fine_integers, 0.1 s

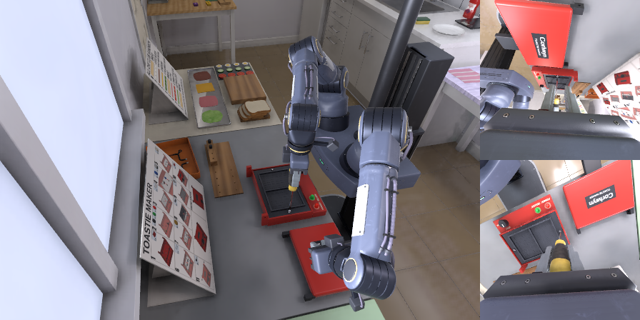R 379 265 1027, -2 1 -100, 30 96 0, 29. L 387 484 1007, 0 -70 -71, 100 0 0, 18. Base. Camera 662 840 1691, -14 -71 -69, -98 20 -1
37870,26482,102672,-4672,-30876,-74,2919,38743,48445,100667,17635,17627,-7279,1814,0,0,0

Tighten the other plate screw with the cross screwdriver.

37976,26497,102392,-4676,-30877,-77,34,38736,48435,100672,17636,17628,-7278,1814,-7,-11,-4
